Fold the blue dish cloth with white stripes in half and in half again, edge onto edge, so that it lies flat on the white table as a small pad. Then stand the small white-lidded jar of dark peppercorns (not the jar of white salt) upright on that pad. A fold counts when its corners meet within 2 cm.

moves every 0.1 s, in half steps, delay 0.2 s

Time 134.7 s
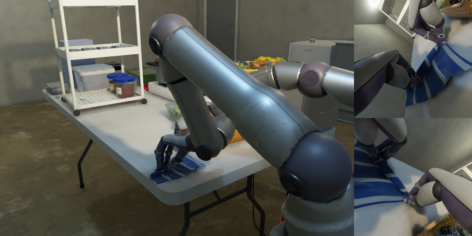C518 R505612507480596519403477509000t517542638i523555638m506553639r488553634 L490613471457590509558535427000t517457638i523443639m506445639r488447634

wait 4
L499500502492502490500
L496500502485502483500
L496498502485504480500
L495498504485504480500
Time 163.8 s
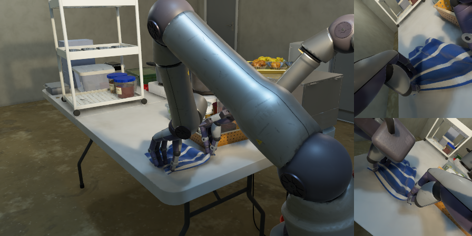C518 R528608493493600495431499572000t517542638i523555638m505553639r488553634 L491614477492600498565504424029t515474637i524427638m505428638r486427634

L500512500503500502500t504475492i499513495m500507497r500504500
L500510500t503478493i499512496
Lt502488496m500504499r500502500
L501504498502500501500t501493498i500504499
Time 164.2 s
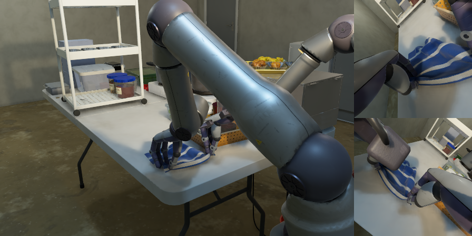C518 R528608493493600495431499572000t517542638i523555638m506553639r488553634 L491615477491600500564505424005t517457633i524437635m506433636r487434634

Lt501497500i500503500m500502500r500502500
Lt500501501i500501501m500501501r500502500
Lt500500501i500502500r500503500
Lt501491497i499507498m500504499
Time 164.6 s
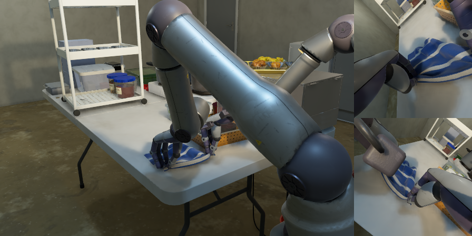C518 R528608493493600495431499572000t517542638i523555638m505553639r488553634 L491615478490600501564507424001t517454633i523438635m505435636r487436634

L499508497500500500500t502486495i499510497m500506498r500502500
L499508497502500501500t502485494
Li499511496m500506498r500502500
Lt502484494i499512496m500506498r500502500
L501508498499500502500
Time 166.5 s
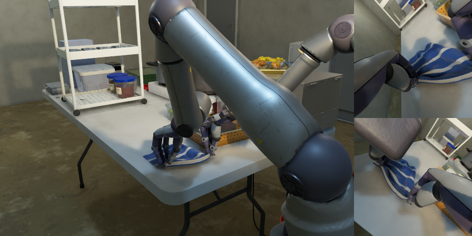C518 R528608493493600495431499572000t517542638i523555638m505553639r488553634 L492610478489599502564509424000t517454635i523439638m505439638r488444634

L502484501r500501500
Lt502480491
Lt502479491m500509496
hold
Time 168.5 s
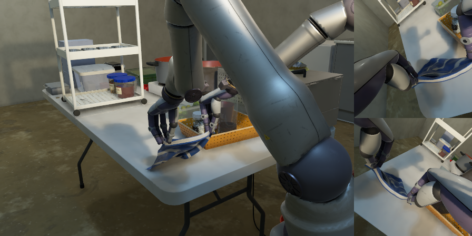C518 R527585489492599492433501574000t517542638i523555638m505553639r488553634 L492588469504600491564490423000t517455635i523439638m506440638r488446634

R502450479496502499500 L504462469491500492500
R502450479496504499500 L504462469492500490500
R500462486 L504472476494500494500
R499484494 L502490489497500498500
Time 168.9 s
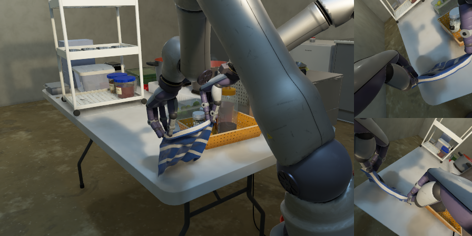C518 R527574484492599489434503575000t517542638i523555638m505553639r488553634 L493579462510598486563483424000t518455635i523439638m505440638r488446634

R500498500 L501500498
hold
hold
hold
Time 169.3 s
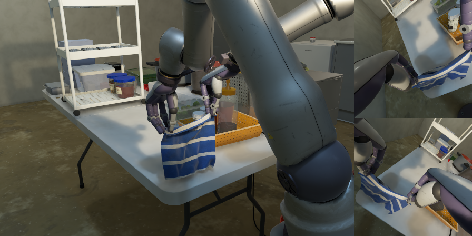C518 R527569482492599488435504576000t517542638i523555638m505553639r488553634 L494576458514598484562479425000t518455635i523439638m506440638r488446634

hold
hold
hold
hold
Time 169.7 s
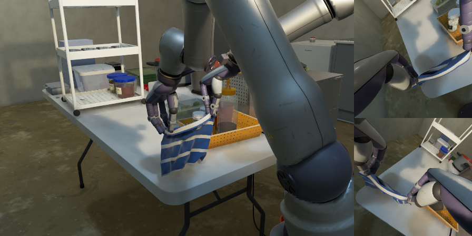C518 R527569482493599488435504576000t517542638i523555638m505553639r488553634 L494576459513598484562479425000t518455635i523439638m505440638r488446634

hold
hold
hold
hold
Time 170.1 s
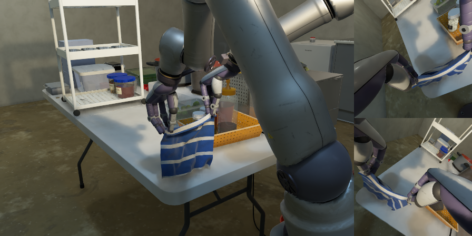C518 R527569482493599488435504576000t517542638i523555638m506553639r488553634 L494576459513598484562479425000t518455635i523439638m506440638r488446634

hold
hold
hold
hold
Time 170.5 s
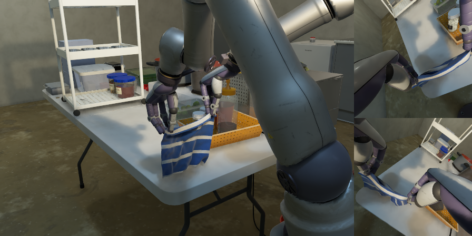C518 R527569482493599488435504576000t517542638i523555638m505553639r488553634 L494576459513598484562479425000t518455635i523439638m505440638r488446634

hold
hold
hold
hold
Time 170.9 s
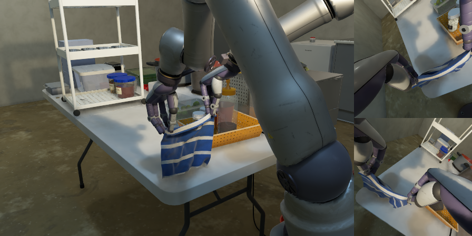C518 R527569482493599488435504576000t517542638i523555638m505553639r488553634 L494576459513598484562479425000t518455635i523439638m505440638r488446634

hold
hold
hold
hold
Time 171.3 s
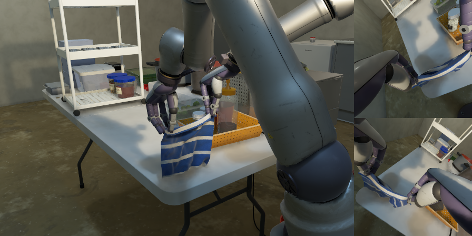C518 R527569482493599488435504576000t517542638i523555638m506553639r488553634 L494576459513598484562479425000t518455635i523439638m505440638r488446634

hold
hold
hold
hold
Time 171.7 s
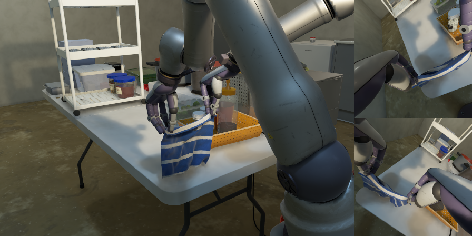C518 R527569482493599488435504576000t517542638i523555638m506553639r488553634 L494576459513598484562479425000t518455635i523439638m506440638r488446634

hold
hold
hold
hold
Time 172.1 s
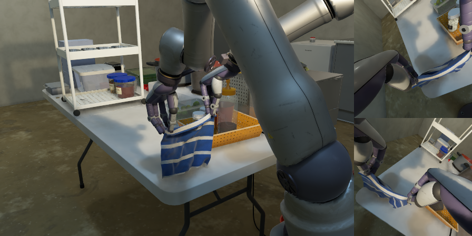C518 R527569482493599488435504576000t517542638i523555638m505553639r488553634 L494576459513598484562479425000t518455635i523439638m506440638r488446634

hold
hold
hold
hold
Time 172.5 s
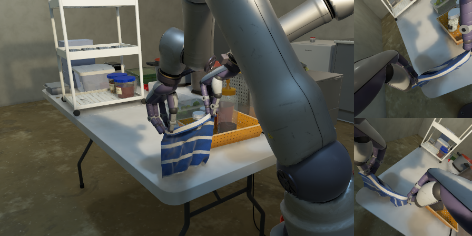C518 R527569482493599488435504576000t517542638i523555638m506553639r488553634 L494576459513598484562479425000t518455635i523439638m505440638r488446634

hold
hold
R497496508 L497504508
R494494516502500501500 L496508514
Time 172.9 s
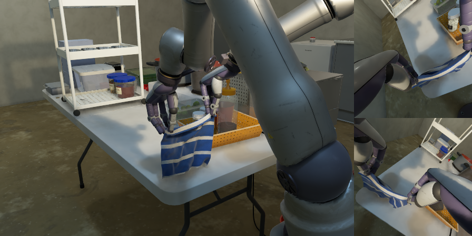C518 R527569482493599488435504576000t517542638i523555638m506553639r488553634 L494576459513598484562479425000t518455635i523439638m505440638r488446634

R491498520 L493512517
R488500521502500501500 L491514518
R484510523503500502500 L487520523
R483518525505500503500 L484522523502500501500
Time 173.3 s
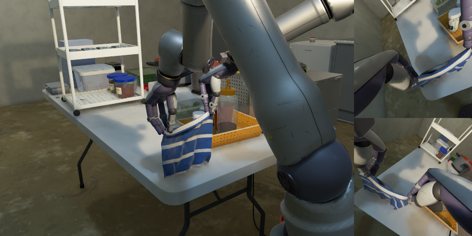C518 R526568485492599489435503576000t517542638i523555638m505553639r488553634 L493577461513598484562479425000t518455635i523439638m506440638r488446634

R481526528 L482526527
R480528530502500504500 L481526528503500502500
R480532530504500505500 L479530527502500504500
R479532527505500503500 L481532525502500504500
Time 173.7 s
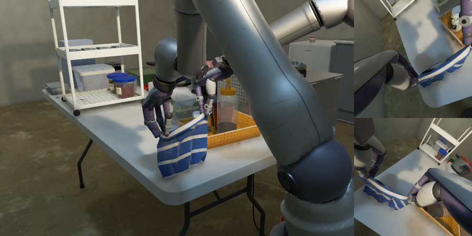C518 R522572491491599491435501576000t517542638i523555638m506553639r488553634 L490582466513598484562479424000t518455635i523439638m505440638r488446634

R479536527505500503500 L479534527504500505500
R481536525 L481536525504500505500
R481538525502500504500 L482536524504500505500
R482540524 L483538522504500508500
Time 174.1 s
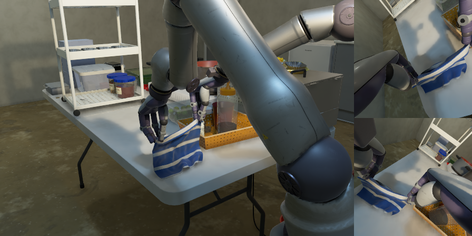C518 R518579497488599494435497576000t517542638i523555638m505553639r488553634 L485589472510598486563483424000t518455635i523439638m505440638r488446634

R483540522503500502500 L486538522504500508500
R483536522 L487538520506500506500
R490524515 L492524512
hold
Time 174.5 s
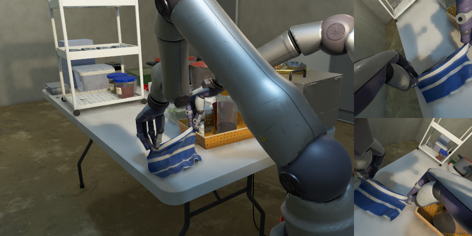C518 R514588502486599495435495576000t517542638i523555638m505553639r488553634 L481598477505599488563488424000t518455635i523439638m505440638r488446634

hold
hold
hold
hold
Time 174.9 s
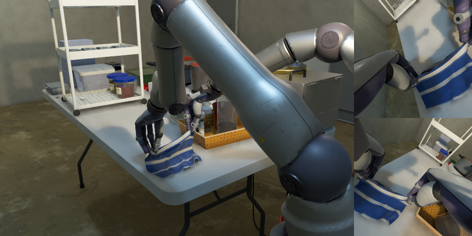C518 R512591504486599496435494576000t517542638i523555638m505553639r488553634 L480601479504599490563490423000t518455635i523439638m505440638r488446634

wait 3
R496512502501498498500 L496508502502500501500
R493524503502496497500 L493518503503498502500
R494530501502496497500 L493524503503498502500
R496526499502496497500 L496522502503498502500
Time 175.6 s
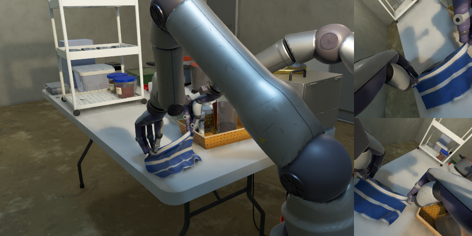C518 R512593504487599496434494575000t517542638i523555638m505553639r488553634 L479602479503600491564491423000t518455635i523439638m505440638r488446634

R501530491502496497500 L498522499505498503500
R507530486502496497500 L502520494506498506500
R512530482502496497500 L504520491504498505500
R512530479502496497500 L505518489505498503500
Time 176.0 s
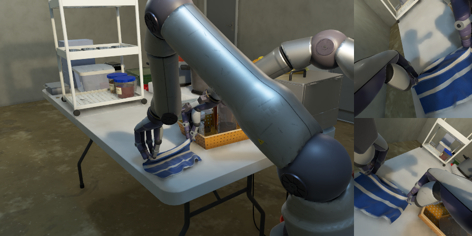C518 R512599503490599498432495573000t517542638i523555638m505553639r488553634 L479607479501600494565495424000t518455635i523439638m505440638r488446634

R513528480 L507516490505500503500
R512528482500498500500 L506514492505500503500
R513526485 L506512492503500502500
R513524485500498500500 L506510492503500502500
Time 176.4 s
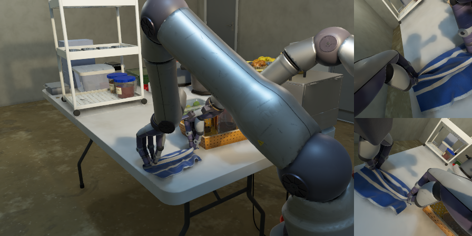C518 R514605499492600499430495571000t517542638i523555638m505553639r488553634 L480611477497600497566500425000t517454635i523439638m505440638r488446634

R513524485 L507510493503498502500
R512524486497498501500 L506510494503498502500
R508514491497498501500 L503506495
hold
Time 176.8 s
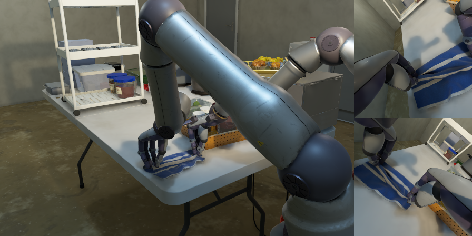C518 R517611496492600499429495570000t517542638i523555638m506553639r488553634 L481613476496600500566503425000t517454635i523439638m505440638r488446634

L500500500
hold
hold
hold
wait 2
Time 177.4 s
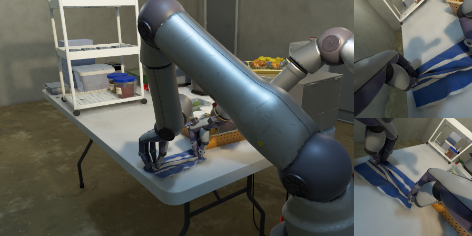C518 R518612495492600498429496570000t517542638i523555638m506553639r488553634 L481613475495600501566504425000t518454635i523439638m505440638r488446634

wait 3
R499504502503498502500 L500504500501500506500
R498508503507498507500 L503508499505498511500
R499510502507498507500 L504508501505498511500
R500508500504498505500 L503506499504500508500
L502506501502500504500
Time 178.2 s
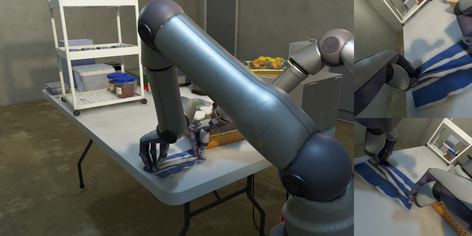C518 R517613496489599502428491569000t517542638i523555638m506553639r488553634 L482614475490599503567508426000t517454635i523439638m506440638r488446634

R500506500
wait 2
R501506498t501520493i499489496m500495497 L502506497498500499500t502480492i499515494m500507496r500499500
R502506497497500498500t501511495i500497498m500502498r499506501 L503508495497500498500t501494497i500504498m500498499r499491501
R503506495495500497500t500497498i501510500m500513499r499514501 L503506495495500497500t499515501i501486500m500489499r498480502
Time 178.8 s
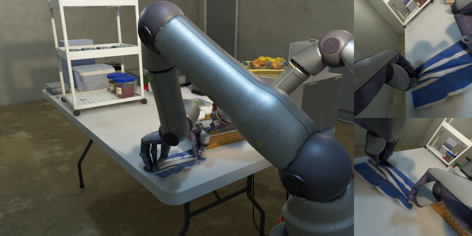C518 R517613496488599503428489568000t517542638i523555638m506553638r488553634 L482614476487599504567512426000t517454635i523439638m505440638r488446634

R504506493t500490499i501516500m500517500r499516501 L506506494495500497500t499527502i502478500m500477500r497468501
R504504493498500496500t500487500i501515500m500516501r499509499 L506506494t499530502i502477500r498479499
R503502495t500487501i501509500m500513501r499507499 L507506493497500498500t500527501m500487500r499490498
R502502494497498498500t500490500m500509500 L506510492t501523500i500496500r500498498
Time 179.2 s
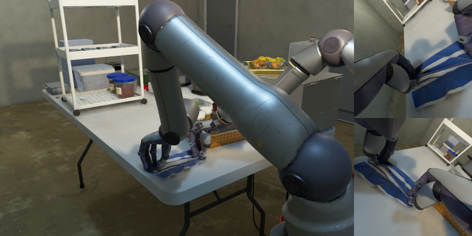C518 R518613495489599501428491569006t517541636i523563638m506563637r487565635 L482615475489599502567509426018t517462635i524427638m505428638r486425636

R503502495t500492500 L506510492t501518500
R502502497498500499500 L506510492499500497500t502514500i500501500
R501502498t500498500i500497499m500503500r500499500 L507510493499500497500t502510501
R501502498t500508499i499494498m500499500r500496500 L507510493498500499500t502506501
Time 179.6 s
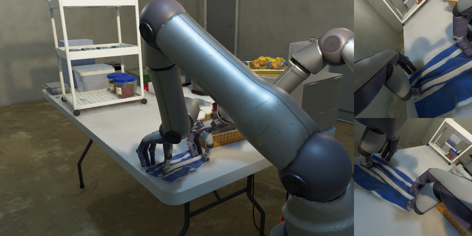C518 R519613494491600499427494568028t517529636i524572638m505576637r486572634 L483614474490599501567508426053t516485635i526415638m506415638r485415634

Rt501514498i499491498m500496500 L507510493t502504501
Rt501515497i499492498m500495499 L504510493t502502501
L506510492500500500500t502501501
Rt500505499i500497499m500497500r500498500 L506510492t502500501
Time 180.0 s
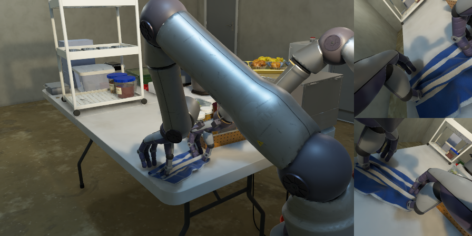C518 R519613493491600499427494569019t517535635i524566637m506575637r487569634 L484614473491600499567506426057t516489636i526415638m505415638r485415633

Rt500499501i500500501m500499500 L507510493t502500501
Rt500496502i500502501m500500501r500498500 L506510492500500500500t502501501
Rt499495502m500500501r500498500 L504510493t501501501
Rt499495502r500498500 L503510495
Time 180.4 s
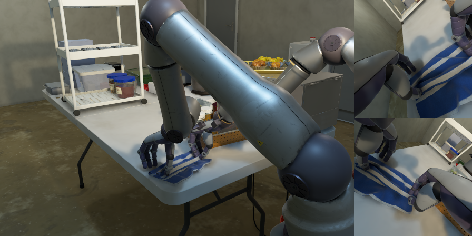C518 R519614493491600499427494569006t518544633i523561636m506571636r487567634 L485614472491600499567505426052t517484637i526415638m506415638r485415633

Ri500501501r500498500
Rt500497501
Rr500499500
Rr500499500
hold
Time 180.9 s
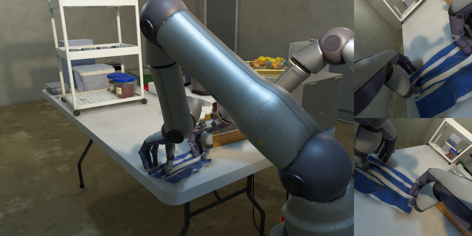C518 R519613493491600499427494569014t517537636i524564638m505571637r487564634 L485614471491600499567505426049t517481637i526415638m506415638r485415633

R500500500t500498500 L501508498500500500500t500500501i500503500m500503500r500502500
R500490500 L501498498499500497500t500496500i500505500m500505500r500504500
R498478499499500497500 L501486498498498496500t500500499i500501500m500501500r500505500
R500472500t500496501i501507501r499508500 L501474498497496498500t500492498i500504499m500502499r501507500
R503470499498500499500t500496501r499507500 L504468498497496498500t500485497i499508499m500504499
R507468497497500498500i501506500m500501500r499507500 L510468492496494495500t500499500i500501500m500501500r500501500
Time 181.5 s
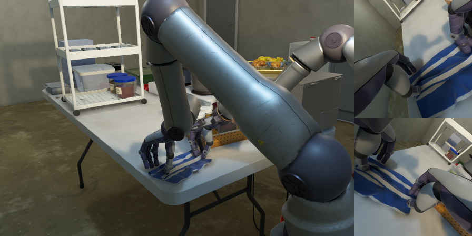C518 R519610493492600499427495569016t517535636i524564638m506571637r487564634 L485612470494600497568502427044t517479637i525419638m505418638r486419633

R509466497493500496500t500498500 L512466486494492494500t500494499i500505499m500503500r500503500
R512468496493500496500 L516466484493492496500t500507502i500497501m500499501r500497500
R513470492494500494500 L517470485493492496500
R509482494496500495500 L511482491496494495500
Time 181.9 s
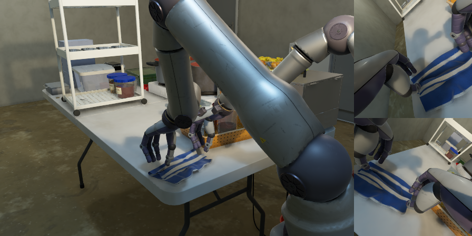C518 R521604493494600495427499569024t517532637i524571638m506572637r486572634 L488605468497600493571497430031t517470636i525424637m505421637r486423633

L503494495
Li500499500
hold
Rt500503500i500498500m500498500r500498500 Lt500495500i500504500m500503500r500502500
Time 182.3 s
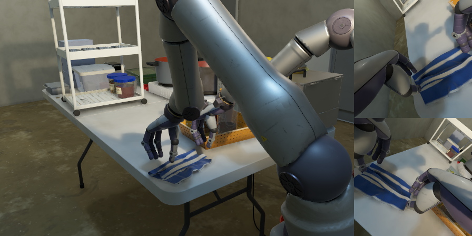C518 R522600492496600492427502569024t516531637i524571638m506572637r486572634 L490602466500600491574494433039t517476637i525421638m505420638r486420633

R498506503502500501500m500500501 L497506501502500501500t500493500i499506500m500505500r501508500
R494512506503498502500t501508498i500496499m500499500 L493514503505498503500i499506500m500505500r500504500
R490520508504496501500t500501500i500499500 L491520503508496503500t500495500i499506500m500505500r500504500
R489524509506494502500t500505499i500497499m500498499 L491524503509496504500m500505500r500504500
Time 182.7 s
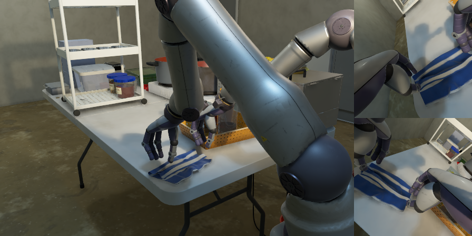C518 R522601492496600493427501569020t517534637i524570638m505571638r486570634 L489602466500600492574495433030t517471637i525425638m505424638r486425633

R491526511508496503500t499497501i500501501m500498500 L490526501509496504500t500494498i500504499m500502499
R492524509505496503500t500502500i500499500m500499500 L492524502511498502500t499499500i500501500m500502500
R492522504t500497501i500501501 L494522501
R495518504502498501500i500501500 L497520501i500499500
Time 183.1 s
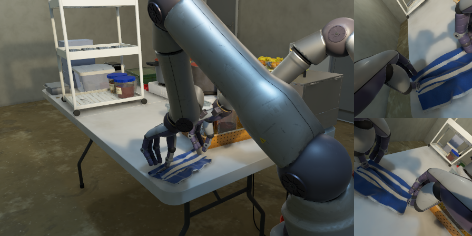C518 R520606494495600498425497566016t517536636i524568638m505570637r487570634 L487608467497600499576502435019t517465636i524431638m506428637r486429633

R498518503 L497518501t500501500
R499518502 L500516500
R499516502t500499500 L500514500
R500512500 L500512500
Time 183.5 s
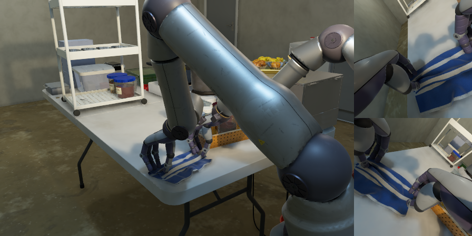C518 R519611495494600499424496565018t517535637i524569638m505570637r487570634 L486612468497600501576503435021t516467637i524430638m505429638r486429633

L500508500
R500502500
hold
hold
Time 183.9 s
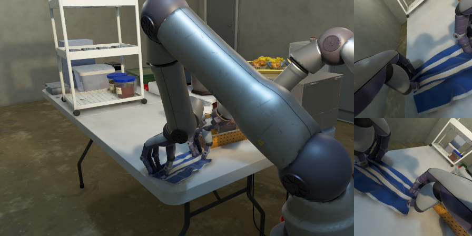C518 R519613495494600499424496565019t517534637i524569638m506570637r487570634 L487614468497600501576503435021t516467637i524430638m506429638r486429633

Rt500503500i500498500m500498500r500497500 Lt500497500i500502500m500503500r500502500
Rt500505500i500495500m500496500r500495500 Lt500494500i500504500m500505500r500504500
Rt500505500r500495500 Li500504500m500505500r500504500
Rt500505500i500495500m500496500r500495500 Lt500495500i500504500m500505500r500504500
Rt500505500i500495500m500496500r500495500 Lt500495500i500504500m500505500r500504500
Rt500505500i500495500m500496500r500495500 Lt500495500i500505500m500505500r500504500
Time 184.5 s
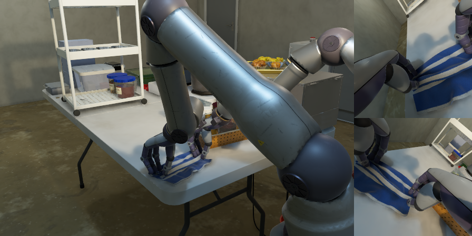C518 R519613495494600499424496565011t517538637i524565638m506566637r487566634 L487614467497600501576503435012t516463637i524433638m505434638r487433633

Rt500505500i500495500m500496500r500495500 Lt500495500i500505500m500505500r500504500
Rt500505500i500495500m500496500r500495500 Lt500495500i500505500m500505500r500504500
Rt500505500i499495500m500496501r500495500 Lt500495500i500505500m500505500r500504500
Rt500507499i499493499m500496500r500495500 Lt500493500i499506500m500506500r500504500
